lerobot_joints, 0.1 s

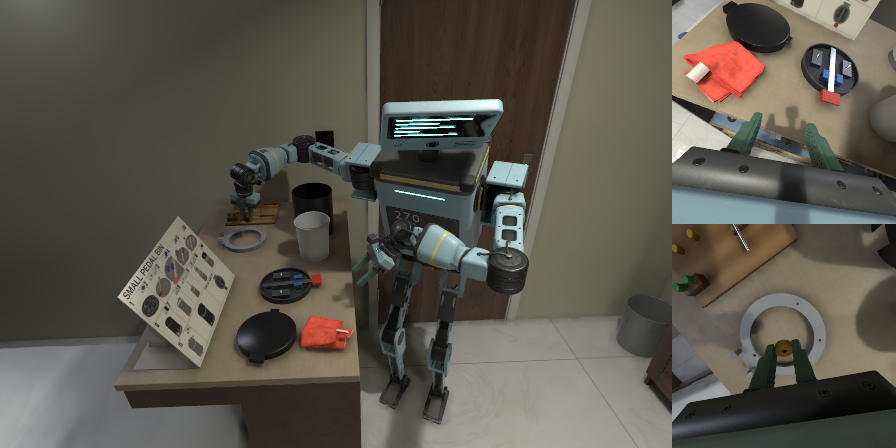R joints 95 111 -79 98 -93 88 -25, 242 -695 998, -6 -12 -99, -23 97 -11, 22. L joints 102 16 -91 124 42 -67 66, 388 -106 998, 41 -58 -70, -78 -63 6, 60. Torso joints 455. Base. Camera 1295 359 1773, -75 -44 -50, -49 87 -5
{"right_j1.pos": 95.2, "right_j2.pos": 110.9, "right_j3.pos": -78.7, "right_j4.pos": 98.1, "right_j5.pos": -92.8, "right_j6.pos": 87.9, "right_j7.pos": -25.3, "right_grip.pos": 20, "left_j1.pos": 101.5, "left_j2.pos": 16.1, "left_j3.pos": -91.3, "left_j4.pos": 124.4, "left_j5.pos": 42.0, "left_j6.pos": -66.5, "left_j7.pos": 66.2, "left_grip.pos": 54, "t1.pos": 455.3, "forward.pos": 0.0, "left.pos": 0.0, "turn_left.pos": 0.0}

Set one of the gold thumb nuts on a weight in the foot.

{"right_j1.pos": 94.2, "right_j2.pos": 105.1, "right_j3.pos": -75.4, "right_j4.pos": 100.7, "right_j5.pos": -90.5, "right_j6.pos": 93.1, "right_j7.pos": -36.1, "right_grip.pos": 0, "left_j1.pos": 99.9, "left_j2.pos": 5.3, "left_j3.pos": -93.2, "left_j4.pos": 116.7, "left_j5.pos": 34.0, "left_j6.pos": -66.7, "left_j7.pos": 67.1, "left_grip.pos": 54, "t1.pos": 454.1, "forward.pos": 0.1, "left.pos": 0.1, "turn_left.pos": 0.0}
